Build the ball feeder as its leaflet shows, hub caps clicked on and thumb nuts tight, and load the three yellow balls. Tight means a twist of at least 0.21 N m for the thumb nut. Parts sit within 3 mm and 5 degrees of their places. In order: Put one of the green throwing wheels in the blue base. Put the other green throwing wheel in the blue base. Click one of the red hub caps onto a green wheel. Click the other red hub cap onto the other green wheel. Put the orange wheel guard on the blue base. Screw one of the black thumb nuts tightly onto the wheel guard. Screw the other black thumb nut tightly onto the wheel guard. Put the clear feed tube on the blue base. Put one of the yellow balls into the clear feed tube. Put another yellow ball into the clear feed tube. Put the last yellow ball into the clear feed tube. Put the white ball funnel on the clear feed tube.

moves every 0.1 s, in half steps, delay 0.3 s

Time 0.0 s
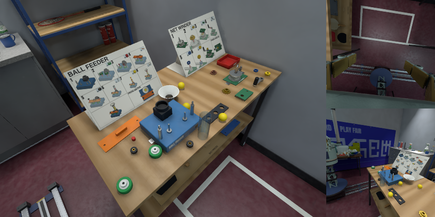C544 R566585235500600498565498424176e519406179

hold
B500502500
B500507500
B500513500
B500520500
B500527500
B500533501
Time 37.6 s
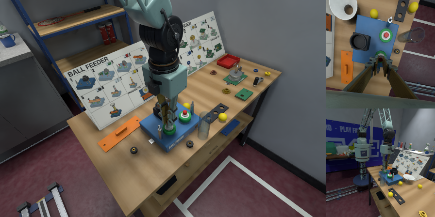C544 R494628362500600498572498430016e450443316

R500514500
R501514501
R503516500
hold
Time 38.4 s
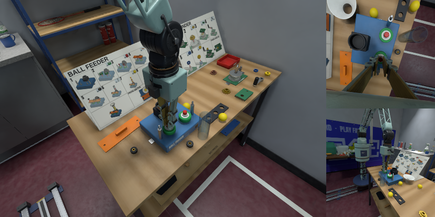C544 R494630362500600498572499430016e451445317

R501502501
R501500501
hold
hold
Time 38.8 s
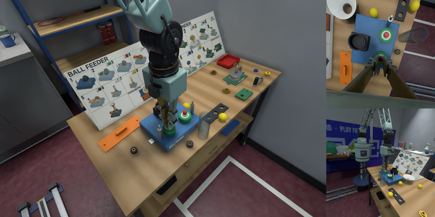C544 R494630362500600498572499430016e451445317

R500498500
hold
hold
R501498501499500501514
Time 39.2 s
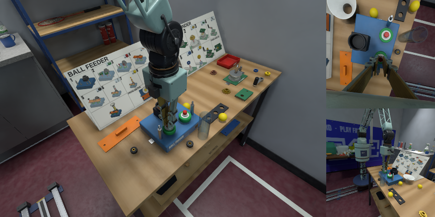C544 R494630362500600498572499430016e451444316

R500498500500500500512
hold
hold
hold
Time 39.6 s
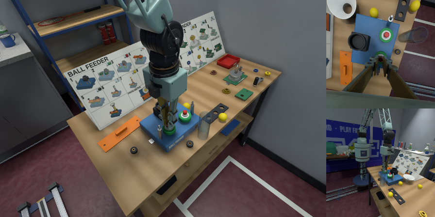C544 R494630362500600498572499430018e451445316

hold
R500488500
R501468501
R483448502
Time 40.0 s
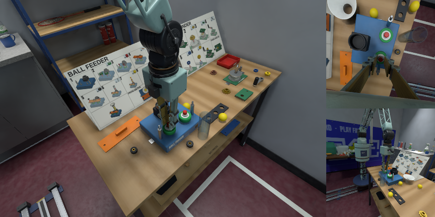C544 R494630362500600498572499430029e450444316

R449440507
R422460513
R407496518
R402528521
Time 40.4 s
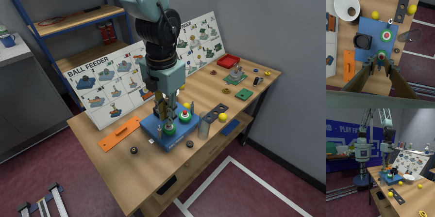C544 R489620363500600499572499430029e444436314

R397542519
R397544519
R400546522
R397544522
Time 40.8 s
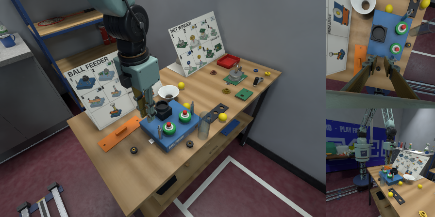C544 R468624367501600498572498430029e433434321

R399540521500500503500
R413540515
R440542512
R467540506
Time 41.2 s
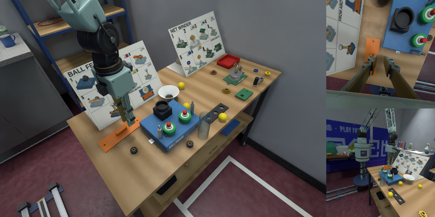C544 R445633371501600498572497430029e422439332

R487534501
R497524500
R500514500
R501508501
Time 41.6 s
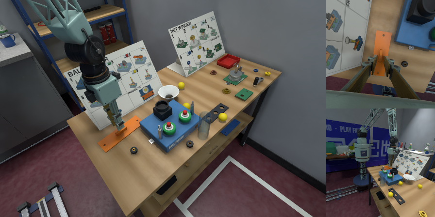C544 R437642373501600497572497430029e418445339

hold
hold
hold
R503514500500502500500
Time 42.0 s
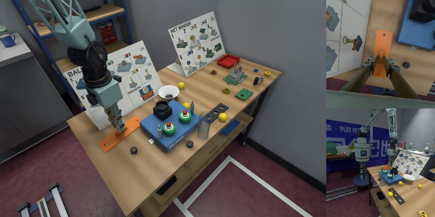C544 R437644373500600498572498430029e419447340

R504528502
R504532502
R501526501
R500518500
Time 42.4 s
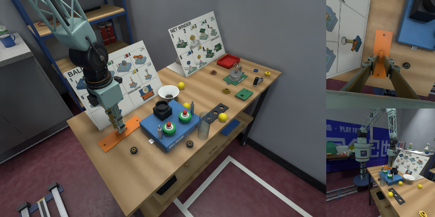C544 R437647373500600498571498430029e420449342

R500512500
R500506500
hold
hold
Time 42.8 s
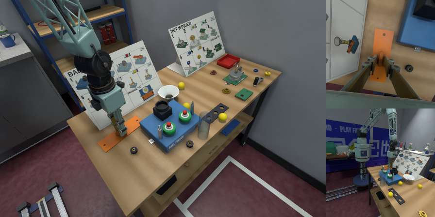C544 R437651373500600498571498430029e422453344

hold
R500500500500500500478
hold
hold
hold
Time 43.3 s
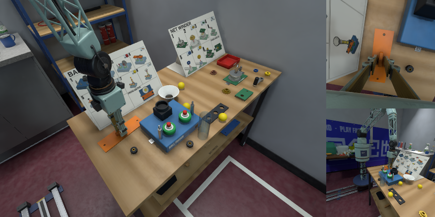C544 R437652373500600498571498430029e422453344

hold
hold
R500488500
R500468500
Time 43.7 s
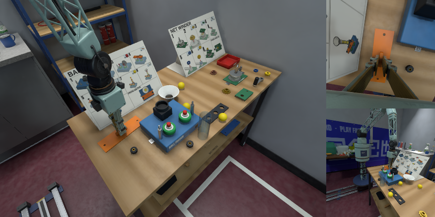C544 R437652373500600498571498430013e422453344

R504440499
R511416500
R523404498
R537404496499502501500
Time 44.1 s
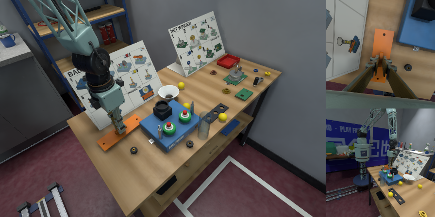C544 R438645373501600498571499430013e420447340

R558418495
R578436493499504501500
R591454495
R599464498499504499500
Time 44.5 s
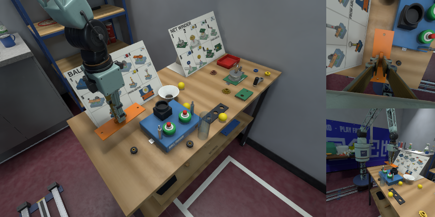C544 R446625373500600499571499429013e420433328

R602470498
R605472495500504497500
R606472491500504497500
R606472491500504497500
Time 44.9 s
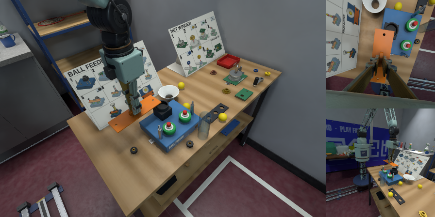C544 R466616372499600498569499427013e430431320

R604478494
R598488493500502497500
R579504494499502496500
R555524498
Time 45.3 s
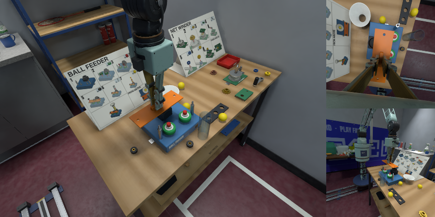C544 R489610370498600498567500426013e441433314

R528534501500502494500
R511532500
R500520500
R497514500501500499500
